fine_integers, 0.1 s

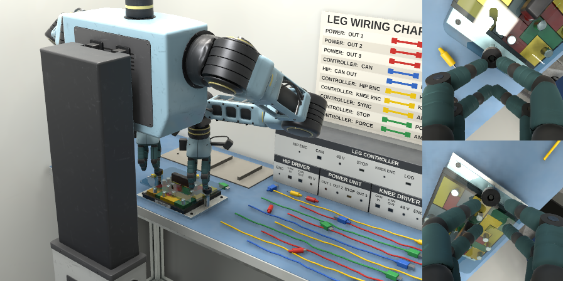R 269 24 84, 0 -1 -100, -82 -58 0, 27, tips 19 -21 131, 19 21 131, -19 21 131, -19 -21 131. L 269 213 73, 2 -1 -100, -80 -60 -1, 8, tips 22 11 129, 19 -13 130, -19 -5 128, -19 5 128. Base. Camera -854 -944 787, 72 59 -37, 64 -77 1
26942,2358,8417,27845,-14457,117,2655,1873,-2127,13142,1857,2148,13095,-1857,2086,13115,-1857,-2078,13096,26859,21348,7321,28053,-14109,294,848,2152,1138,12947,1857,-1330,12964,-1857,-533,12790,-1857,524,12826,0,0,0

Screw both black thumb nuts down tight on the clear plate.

27382,2232,8206,27843,-14457,84,2655,1916,-2172,13126,1857,2151,13089,-1857,2124,13124,-1857,-2149,13126,27092,21053,6297,27871,-14434,75,0,1882,-277,12348,1857,1091,11863,-1857,1141,11822,-1857,-1126,11846,-15,9,4
